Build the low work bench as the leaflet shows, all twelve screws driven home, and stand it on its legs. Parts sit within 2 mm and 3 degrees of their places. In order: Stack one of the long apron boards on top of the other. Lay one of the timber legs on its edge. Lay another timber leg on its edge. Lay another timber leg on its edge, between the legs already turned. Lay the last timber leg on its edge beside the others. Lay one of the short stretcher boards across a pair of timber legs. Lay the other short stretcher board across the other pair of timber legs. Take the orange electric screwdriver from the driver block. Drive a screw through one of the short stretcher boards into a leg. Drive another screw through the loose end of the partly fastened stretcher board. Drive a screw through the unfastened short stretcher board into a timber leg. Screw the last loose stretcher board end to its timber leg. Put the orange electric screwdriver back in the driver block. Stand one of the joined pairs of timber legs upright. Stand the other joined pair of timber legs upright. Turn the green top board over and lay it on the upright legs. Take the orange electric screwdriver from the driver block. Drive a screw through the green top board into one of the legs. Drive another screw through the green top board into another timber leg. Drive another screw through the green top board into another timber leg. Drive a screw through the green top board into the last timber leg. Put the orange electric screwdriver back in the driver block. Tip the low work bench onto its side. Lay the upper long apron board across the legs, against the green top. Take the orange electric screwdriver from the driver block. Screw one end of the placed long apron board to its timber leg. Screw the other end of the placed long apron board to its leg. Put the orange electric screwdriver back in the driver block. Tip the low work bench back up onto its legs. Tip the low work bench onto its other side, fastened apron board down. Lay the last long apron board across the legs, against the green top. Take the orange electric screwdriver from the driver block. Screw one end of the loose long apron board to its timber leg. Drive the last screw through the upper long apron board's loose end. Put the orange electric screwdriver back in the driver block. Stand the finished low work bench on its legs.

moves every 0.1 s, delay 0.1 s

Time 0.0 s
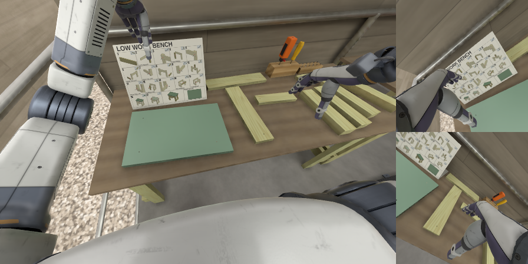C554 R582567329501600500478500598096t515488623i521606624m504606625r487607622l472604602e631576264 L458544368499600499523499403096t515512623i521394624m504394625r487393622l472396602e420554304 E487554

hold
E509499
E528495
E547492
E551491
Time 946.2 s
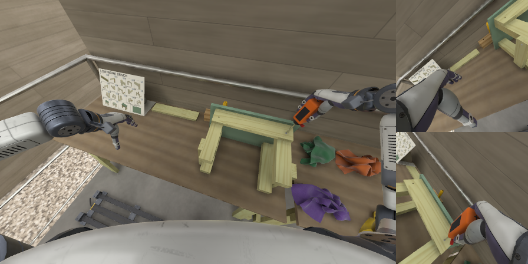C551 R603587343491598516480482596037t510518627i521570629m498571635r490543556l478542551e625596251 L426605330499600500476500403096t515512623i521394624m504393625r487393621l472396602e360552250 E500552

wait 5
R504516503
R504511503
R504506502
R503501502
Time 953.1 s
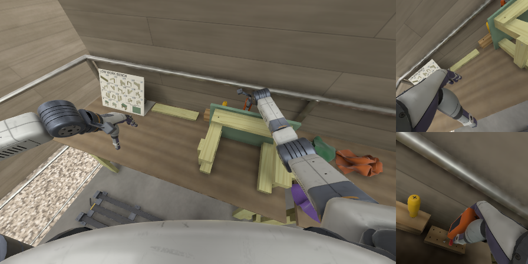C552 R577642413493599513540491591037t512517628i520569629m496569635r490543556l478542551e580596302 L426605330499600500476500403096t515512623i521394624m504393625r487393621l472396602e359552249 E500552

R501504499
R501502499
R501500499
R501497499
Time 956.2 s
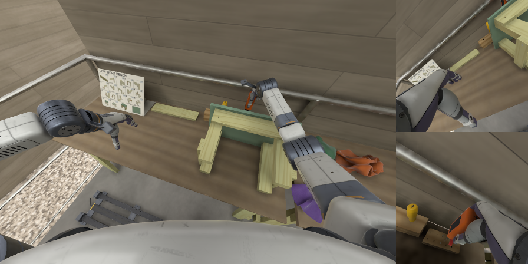C552 R578632412492599511540493591038t512517628i520569629m496569635r490543556l478542551e584593301 L426605329499600500476499403096t515512623i521394624m504393625r487393621l472396602e359551248 E500552

R501517500
R501510500
R501506499
R500502499
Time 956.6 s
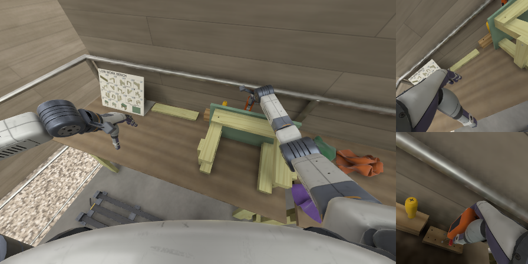C552 R578639412492599511540493591038t512517628i520569629m496569635r490543556l478542551e582594301 L426605329499600500476499403096t515512623i521394624m504393625r487393621l472396602e359551248 E500552

hold
hold
hold
hold
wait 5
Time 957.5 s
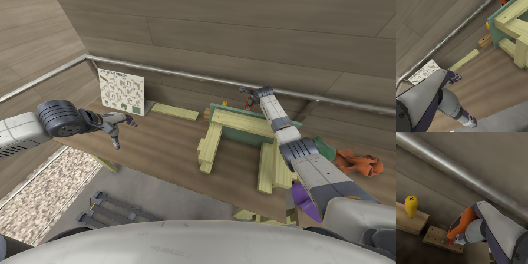C552 R578640412492599512540493591038t512517628i520569629m496569635r490543556l478542551e582595301 L426605329499600500476499403096t515512623i521394624m504393625r487393621l472396602e359551248 E500552

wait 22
R498499499
R497500499
R497501499
R498501499
R500503499
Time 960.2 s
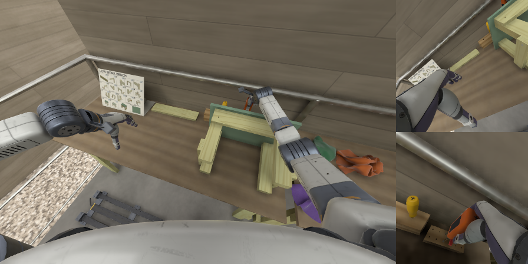C552 R578641412492599511540493591038t512517628i520569629m496569635r490543556l478542551e582595301 L426605329499600500476499403096t515512623i521394624m504393625r487393621l472396602e359551248 E500552

R500504499
R500505499
R499505500
R500505500
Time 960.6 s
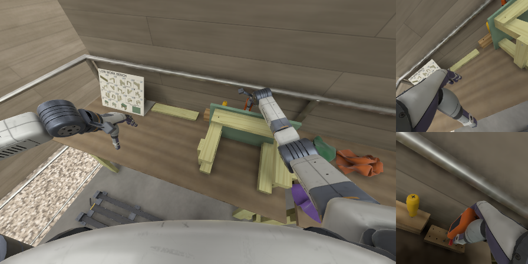C552 R578642412492599512540493591038t512517628i520569629m496569635r490543556l478542551e581596301 L426605329499600500476499403096t515512623i521394624m504393625r487393621l472396602e359552248 E500552

R499507500
hold
R500506500
hold
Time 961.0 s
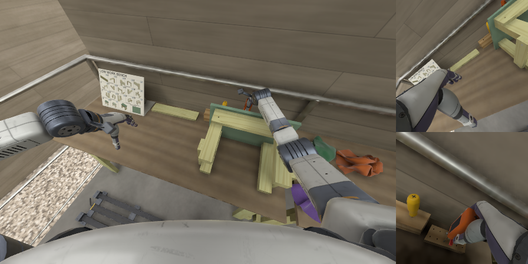C552 R577643413492599512540492591038t511517628i520569629m496569635r490543556l478542551e581595301 L426605330499600500476499403096t515512623i521394624m504393625r487393621l472396602e359552249 E500552

hold
hold
hold
hold
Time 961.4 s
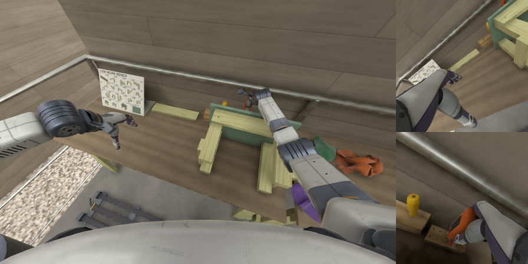C552 R577643413492599512540492591038t511517628i520569629m496569635r490543556l478542551e581595301 L426605330499600500476499403096t515512623i521394624m504393625r487393621l472396602e359552249 E500552

hold
hold
hold
hold
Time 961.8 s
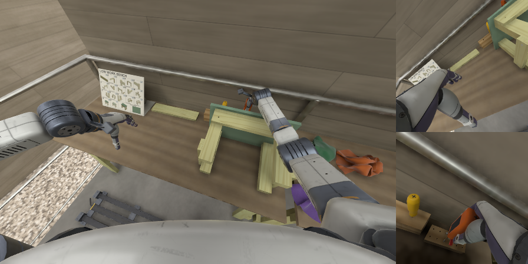C552 R577643413492599512540492591038t511517628i520569629m496569635r490543556l478542551e581595301 L426605330499600500476499403096t515512623i521394624m504393625r487393621l472396602e359552249 E500552

hold
hold
hold
hold
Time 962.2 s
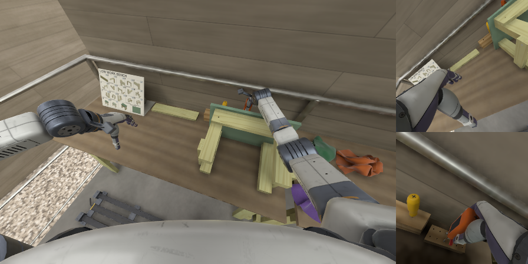C552 R577643413492599512540492591038t511517628i520569629m496569635r490543556l478542551e581595301 L426605330499600500476499403096t515512623i521394624m504393625r487393621l472396602e359552249 E500552

hold
hold
hold
hold
